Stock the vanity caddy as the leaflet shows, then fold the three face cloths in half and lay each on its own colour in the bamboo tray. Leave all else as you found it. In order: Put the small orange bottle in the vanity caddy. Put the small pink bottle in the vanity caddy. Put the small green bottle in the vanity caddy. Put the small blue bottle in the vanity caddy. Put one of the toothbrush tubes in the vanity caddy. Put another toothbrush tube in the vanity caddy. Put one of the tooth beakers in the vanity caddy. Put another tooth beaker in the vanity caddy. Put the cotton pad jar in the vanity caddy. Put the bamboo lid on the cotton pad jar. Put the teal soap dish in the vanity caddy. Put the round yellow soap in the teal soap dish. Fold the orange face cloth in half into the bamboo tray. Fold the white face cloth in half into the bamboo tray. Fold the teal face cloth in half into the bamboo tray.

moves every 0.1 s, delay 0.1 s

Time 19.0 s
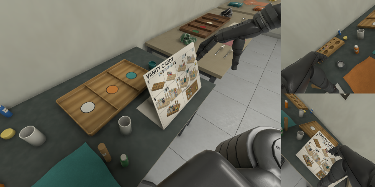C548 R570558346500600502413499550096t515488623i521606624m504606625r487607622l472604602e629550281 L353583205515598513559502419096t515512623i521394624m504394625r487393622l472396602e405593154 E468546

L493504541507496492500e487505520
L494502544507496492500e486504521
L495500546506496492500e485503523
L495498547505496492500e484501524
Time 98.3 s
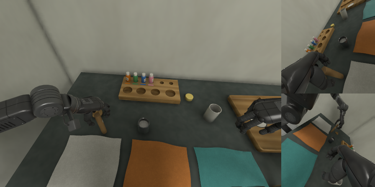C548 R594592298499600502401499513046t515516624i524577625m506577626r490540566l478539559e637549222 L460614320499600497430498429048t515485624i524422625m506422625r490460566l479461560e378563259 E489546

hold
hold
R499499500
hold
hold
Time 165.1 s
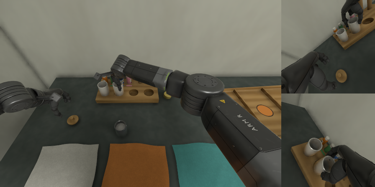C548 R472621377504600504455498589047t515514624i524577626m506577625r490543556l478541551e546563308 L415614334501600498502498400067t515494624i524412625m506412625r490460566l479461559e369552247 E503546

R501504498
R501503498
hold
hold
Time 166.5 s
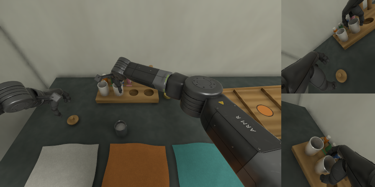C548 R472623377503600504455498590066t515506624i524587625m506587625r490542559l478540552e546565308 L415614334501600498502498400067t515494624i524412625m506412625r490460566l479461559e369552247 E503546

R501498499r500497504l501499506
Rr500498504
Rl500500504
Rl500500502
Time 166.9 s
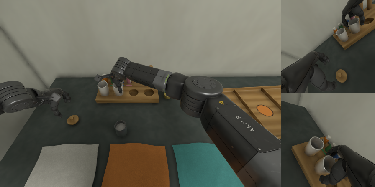C548 R473623377503600504455498590068t515505624i524588625m506588625r490539565l479539559e546565308 L415614334501600498502498400067t515494624i524412625m506412625r490460566l479461559e369552247 E503546

Rr500501501
Rt500501500r500501501
hold
R501497499
R501491498
R500482498
R500472498
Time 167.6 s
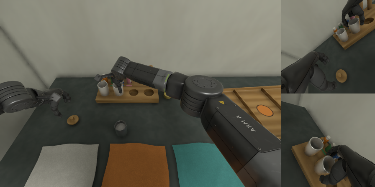C548 R473621377503600504456498590067t515506624i524588625m506588625r490540566l479539559e547563308 L415614334501600498502498400067t515494624i524412625m506412625r490460566l479461559e369552247 E503546

R501468497500499500500
R504472488499497500500
R506483477498494501500e522490504
R507491470498494501500
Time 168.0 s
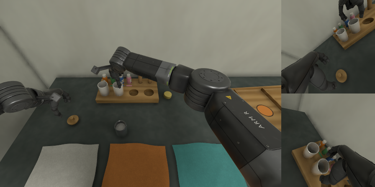C548 R473610374503600503453498588067t515506624i524588625m506588625r490540566l479539559e553558310 L415614334501600498502498400067t515494624i524412625m506412625r490460566l479461559e369552247 E503546

R508495467499494501500
R507496464499495501500
R506497464499495500500
R506498464498495500500
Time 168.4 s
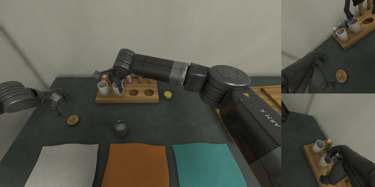C548 R475608361501600502446499584067t515506624i524588625m506588625r490540566l479539559e563558310 L415614334501600498502498400067t515494624i524412625m506412625r490460566l479461559e369552247 E503546

R506499464498495500500e517499499
R507500465499496500500e516499498
R507502465500497500500e514501498
R507505465499497500500e512504498
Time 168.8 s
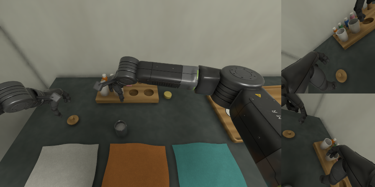C548 R478608347501600501441499581067t515506624i524588625m506588625r490540566l479539559e570559310 L415614334501600498502498400067t515494624i524412625m506412625r490460566l479461559e369552247 E503546

R506508465499497500500e510505498
R505508465500497500500
R505510466500497500500
R505511467499497500500
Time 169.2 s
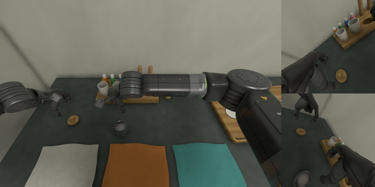C548 R480612333501600502438499578067t515506624i524588625m506588625r490540566l479539559e574561309 L415615334501600498502498400067t515494624i524412625m506412625r490460566l479461559e369552247 E503546

R506511468499497500500
R505509473
R503507481500499500500
R501504490
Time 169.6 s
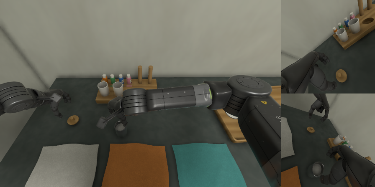C548 R481616321500600501435500576067t515506624i524588625m506588625r490540566l479539559e576565308 L415615334501600498502498400067t515494624i524412625m506412625r490460566l479461559e368552248 E503546

hold
hold
hold
hold
hold
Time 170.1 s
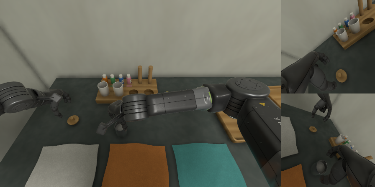C548 R481617320501600501435500576067t515506624i524588625m506588625r490540566l479539559e576566308 L415615334501600498502498400067t515494624i524412625m506412625r490460566l479461559e369552247 E503546

R501499500
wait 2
R501504500t500498500i500502500m500503500
R501510500t500496500i500504500m500504500e499503500
R501517499
R501521499
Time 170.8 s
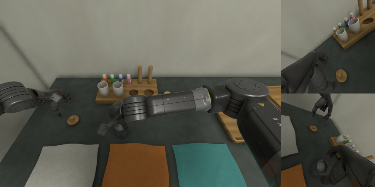C548 R481621320501600501435500576073t515503624i524591626m506591625r490540566l479539559e576567307 L415614334501600498502498400067t515494624i524412625m506412625r490460566l479461559e369552247 E503546

R501523499
R502521500m500501500
R502517500
R501511500
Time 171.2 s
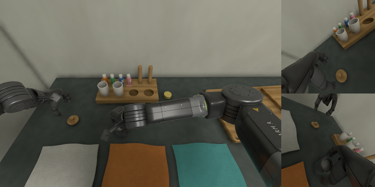C548 R482630320501600501435500576075t515502624i524592625m506592625r490540566l479539559e576573306 L415614334501600498502498400067t515494624i524412625m506412625r490460566l479461559e369552247 E503546

R501505499
R501501500
hold
hold
Rt500504500i500498500m500497500
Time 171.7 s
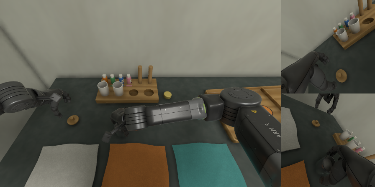C548 R482631320501600501435500576074t515502624i524592625m506592625r490540566l479539559e576574305 L415614334501600498502498400067t515494624i524412625m506412625r490460566l479461559e369552247 E503546

Rt500506500i500495500m500495500
Rt500506500m500495500
Rt500506500i500495500m500495500
Rt500505500i500495500m500495500
Rt500505500i500495500m500495500
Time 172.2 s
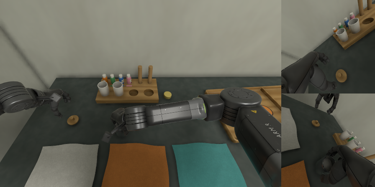C548 R482631320501600501435500576060t515510624i524585625m506585625r490540566l479539559e576574305 L415614334501600498502498400067t515494624i524412625m506412625r490460566l479461559e369552247 E503546

Rt500505500i500495500m500495500
Rt500504500i500495500m500495500
Rt500504500i500495500m500495500
Rt500499500i500495500m500495500
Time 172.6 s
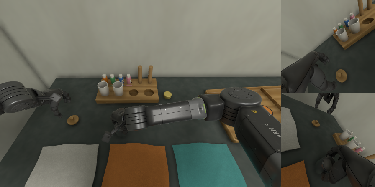C548 R482631320501600501435500576050t515514624i524579625m506579625r490540566l479539559e576574305 L415614334501600498502498400067t515494624i524412625m506412625r490460566l479461559e368552247 E503546

Ri500495500m500495500
Rt500501500i499499500m501500500
Rt501511499i499497499m500498499r500500499l500500499
R501499499t501521497i499493499m500494498r500500497l500500497
Rt502525495i499489498m500490497l501500497
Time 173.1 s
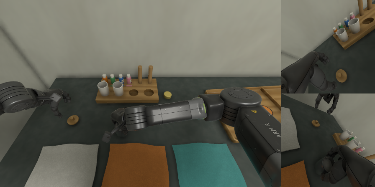C548 R482631320501600501435500576048t515514624i524577625m506577625r490540565l478539559e576574305 L415614334501600498502498400067t515494624i524412625m506412625r490460566l479461559e369552247 E503546

Rt502523496r500500497
Rt502523496i499486498m500488497r500500497l501501498
Rl501501498
Rr500500497l500500498
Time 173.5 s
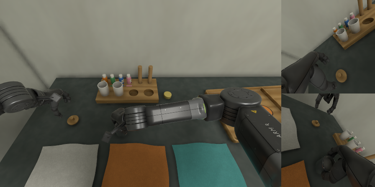C548 R482631320501600501435500576046t515516624i524577625m506577625r490540561l479540556e576574305 L415614334501600498502498400067t515494624i524412625m506412625r490460566l479461559e368552247 E503546

R501498499i498487498r500500497l500500498
R501491499
R501482500t502524495r500501497l500501498e499487504
R501473502500501500500
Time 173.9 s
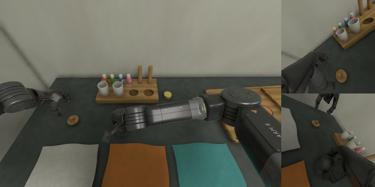C548 R482629320501600501435500576046t515516624i524577625m506576625r490540559l479540553e576571306 L415614334501600498502498400067t515494624i524412625m506412625r490460566l479461559e369552247 E503546

R502469504500503500500
R505473515500506500500r499501499l500501499
R507481527500508500500
R509488534500509500500
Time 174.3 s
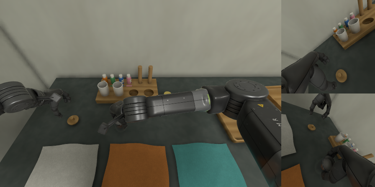C548 R483619324501600501440500580046t515516624i524577625m506576625r490541557l478541552e577566308 L415614334501600498502498400067t515494624i524412625m506412625r490460566l479461559e369552247 E503546

R508490536500508500500r500502499e500490502
R508493536500507500500e499491502
R508495535501506500500e498494502
R509496535501506500500e498497501
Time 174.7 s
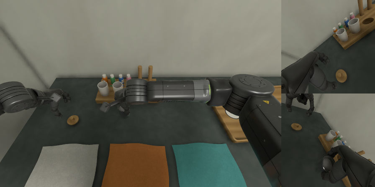C548 R486616339501600500449500586045t515516624i524577625m506576625r490543556l478542551e577563308 L415614334501600498502498400067t515494624i524412625m506412625r490460566l479461559e368552247 E503546

R510496536501507500500e497497501
R510497536500506500500e495497501
R509498535501506499500e493497502
R509497536501505499500e490497502
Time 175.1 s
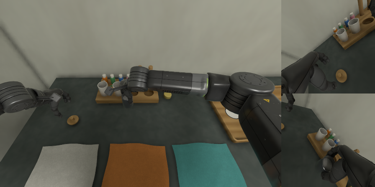C548 R490615354502600500456500590045t515516624i524577625m506576625r490543556l478542551e575561308 L415614334501600498502498400067t515494624i524412625m506412625r490460566l479461559e368552247 E503546

R508498535501504499500e488497502
R508497536501505499500e486497502
R508499535501505498500e483498503
R505501532502506497500e480499503
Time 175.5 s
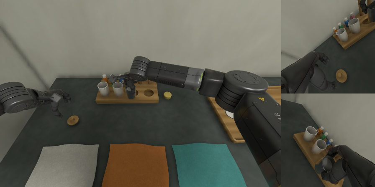C548 R493615369504600501463500593045t515516624i524577625m506576625r490543556l478542551e569561309 L415615334501600498502498400067t515494624i524412625m506412625r490460566l479461559e369552247 E503546

R503504526503506496500e478500502
R501509514503504496500
R500511504
R500509498501500499500
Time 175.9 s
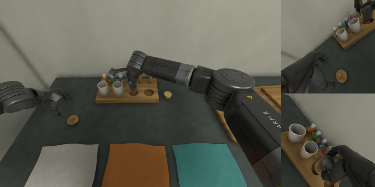C548 R494618378509600503469500595045t515516624i524577625m506576625r490543556l478542551e563561309 L415614334501600498502498400067t515494624i524412625m506412625r490460566l479461559e369552247 E503546

hold
hold
hold
hold
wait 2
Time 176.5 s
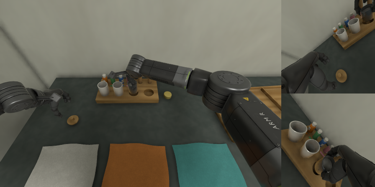C548 R493619378509599504469500595045t515516624i524577625m506576625r490543556l478542551e563562309 L415614334501600498502498400067t515494624i524412625m506412625r490460566l479461559e369552247 E503546

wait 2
R502499498
R502501497501500499500
R503503497
R502503498502500499500
R501503499
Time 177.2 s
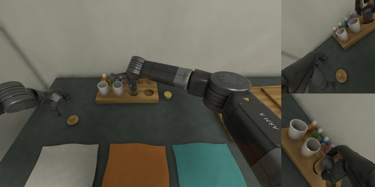C548 R494621377511599505469498595045t515516624i524577625m506576625r490543556l478542551e563563309 L415614334501600498502498400067t515494624i524412625m506412625r490460566l479461559e369552247 E503546

R500504499
R501503499
R501501499
hold
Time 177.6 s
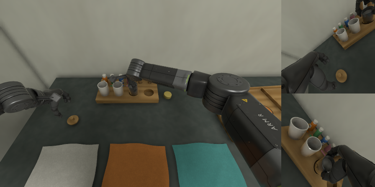C548 R494623377511599506469498595045t515516624i524577625m506576625r490543556l478542551e563564309 L415614334501600498502498400067t515494624i524412625m506412625r490460566l479461559e369552247 E503546

hold
Ri499488498m499490498
hold
hold
R501499499
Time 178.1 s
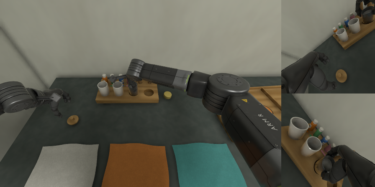C548 R494623377511599506469498595045t515516624i524577625m505576625r490543556l478542551e563564309 L415614334501600498502498400067t515494624i524412625m506412625r490460566l479461559e369552247 E503546

R500499499
R499500498
hold
R499499498
hold
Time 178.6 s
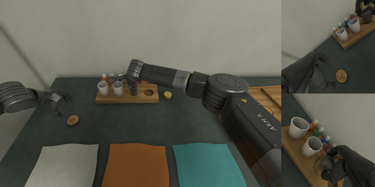C548 R494623377511599506469498595045t515516624i524577625m505576625r490543556l478542551e563564309 L415614334501600498502498400067t515494624i524412625m506412625r490460566l479461559e369552247 E503546

R500500499
R500501499
R500501499
R501501499
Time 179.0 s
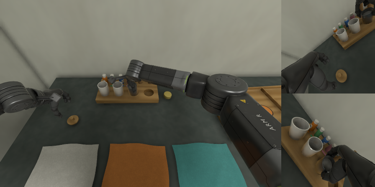C548 R493624377511599506469498595045t515516624i524577625m505576625r490543556l478542551e562564309 L415614334501600498502498400067t515494624i524412625m506412625r490460566l479461559e369552247 E503546

hold
R501500499
R501500499
hold
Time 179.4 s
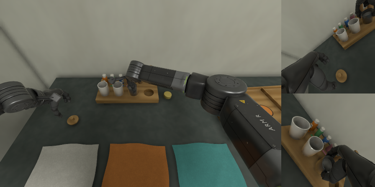C548 R493624377511599506469498595045t515516624i524577625m505576625r490543556l478542551e562565309 L415614334501600498502498400067t515494624i524412625m506412625r490460566l479461559e369552247 E503546

hold
R501499499
hold
hold
R502498499500500501500
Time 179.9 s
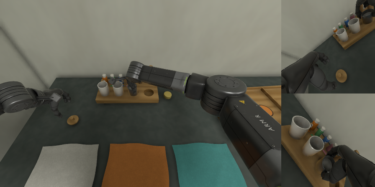C548 R493625377511599506469498595045t515516624i524577625m505576625r490543556l478542551e562565309 L415614334501600498502498400067t515494624i524412625m506412625r490460566l479461559e369552247 E503546

R503499499500500502500
R504500500499500504500
R504501500499500505500
R504501501498500505500
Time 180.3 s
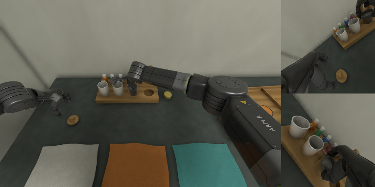C548 R494625377507600505469498595045t515516624i524577625m505576625r490543556l478542551e565566309 L415614334501600498502498400067t515494624i524412625m506412625r490460566l479461559e369552247 E503546

R503502500498500505500
R503503500
R502504499500500502500
R500503499
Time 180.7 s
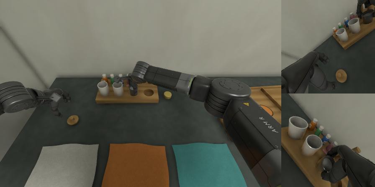C548 R495627377502600503469498595045t515516624i524577625m505576625r490543556l478542551e566568308 L415614334501600498502498400067t515494624i524412625m506412625r490460566l479461559e368552247 E503546

R501503499
R501502499
R501502499
hold
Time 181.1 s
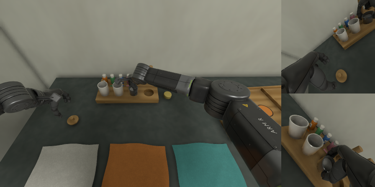C548 R495629377501600503469498595045t515516624i524577625m505576625r490543556l478542551e566569308 L415614334501600498502498400067t515494624i524412625m506412625r490460566l479461559e369552247 E503546

hold
hold
Rt501512498i500494499m500495499
Rt500499500i500499500m500499500
Ri500501500m500501500
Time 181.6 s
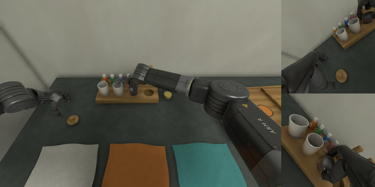C548 R494629378501600503469498595047t515515624i524577625m505577625r490543556l478542551e566569308 L415614334501600498502498400067t515494624i524412625m506412625r490460566l479461559e369552247 E503546

Rt500499500i500502500m500502500
Rt500499500i500502500m500502500
Rt500498500i500503500m500503500
Rt501492500i500508500m500508500r500498504l500498502
Rr500499503l501497503
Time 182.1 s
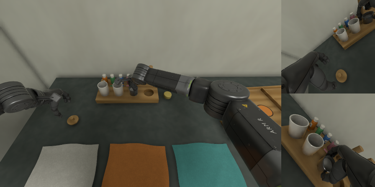C548 R494629377501600503469498595053t514512624i524580626m505580625r490543556l478542551e566569308 L415614334501600498502498400067t515494624i524412625m506412625r490460566l479461559e369552247 E503546

Rt500495500m501506500r500498507l501498505
Rt500499500i499502500r500500504l500500504
Rr500500504l500500503
Rr500500502
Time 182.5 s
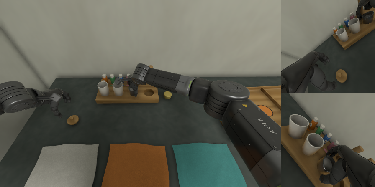C548 R494629377501600503469498595066t515506624i524587626m506587625r490541562l478539556e566569308 L415614334501600498502498400067t515494624i524412625m506412625r490460566l479461559e369552247 E503546

Rr500500502l500500502
hold
Rr500500502l500500502
Rr500499501
Rr500499501
R501494499 L501500499t500494500i500506500m500506500
R500486498e501490502 L501501499t500489500i500511500m500511500
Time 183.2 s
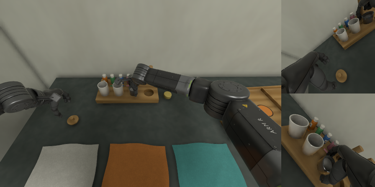C548 R494629377501600503469498595065t515507624i523587626m506587625r490541566l478539559e566569308 L415614334501600498502498400067t515494624i524412625m506412625r490460566l479461559e369552247 E503546

R501476498 L501503499t500496500i500501500m500502500
R502467499 L501505499t501489499i500504500m500504499r500500498l500499498
R507465495499501500500 L501507499t500498500i500504500m501504500r500499500l500499500
R514469487499503500500 L501507499t500497500i500505500m500505500r500500501l500500501
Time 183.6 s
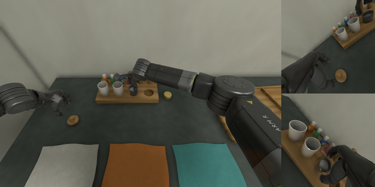C548 R495619377501600503469498595065t515507624i523587626m506587625r490540566l478539559e569562309 L415617334501600498502498400050t515484624i524419626m506419625r490460565l479461558e369552248 E503546

R521478479499504500500 L501507499i500501500m500500501r500500501
R525485474499504500500e531490496 L501507499t500490499i500504499m500503499r500500499l500500499
R527488473499503500500 L501507499t500499500i500502500m500502500r500500499l500500499
R529490473499503500500 L501507499t500494499i500504499m500505499
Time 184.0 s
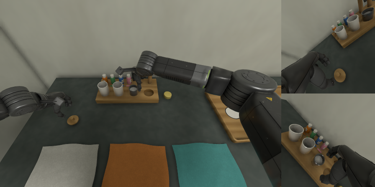C548 R503611369501600502474498597065t515507624i523587626m506587625r490540566l478539559e581558307 L415620334501600498502498400040t515479624i524424625m506423625r490460565l479461559e369553248 E503546

R530490474499503500500 L501507500t500504500i500499500m500500501r500500501l500500501
R532491475499503500500 L501507500m500499500
R533490477499503500500 L501507499t500504501
R533490480499504500500e530492486 L500507499
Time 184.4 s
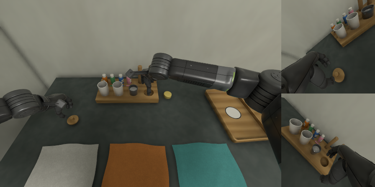C548 R516607359501600501478499598065t515507624i523587626m506587625r490540566l478539559e595557302 L415623334501600498502498400042t515481624i524424625m506424625r490460566l479461560e369554249 E503546

R534490482499504500500 L500507499
R535489483500504500500 L500507499
R536490483500504500500 L500507499
R535490484499503500500 L501507499
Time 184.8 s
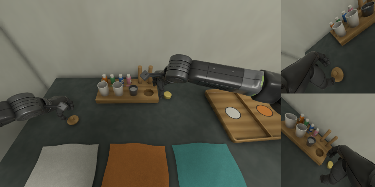C548 R529603352501600501484499599065t515507624i523587626m506587625r490540566l478539559e608555295 L415627334501600498502498400043t515482625i524424625m506424625r490460566l479461560e369555250 E503546

R535490484499503500500 L501507499
R535489485500504499500e526491478 L501507500
R536489485500504499500 L501507500
R536490484499504500500 L501507499
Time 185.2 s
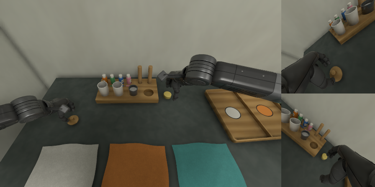C548 R544599345501600501489499599065t515507624i523587626m506587625r490540566l478539559e619552286 L414630334501600498502498400043t515482625i524424625m506424625r490460566l479461560e369556251 E503546

R537491484499503500500 L500507499
R537491485500503500500 L500507499e500498503
R538491486500504500500 L501507500
R538492488500504500500 L501506501
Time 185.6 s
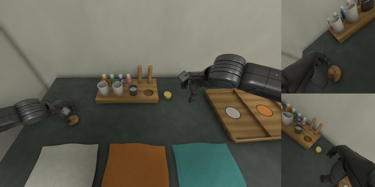C548 R559595339501600501494499600065t515507624i523587626m506587625r490540566l478539559e629551273 L414634334501600498502498400043t515482625i524424625m506424625r490460566l479461560e369555253 E503546

R534494490499503500500 L500506499
R525495493499502500500 L500504499
R515496496 L500502500
R507498499
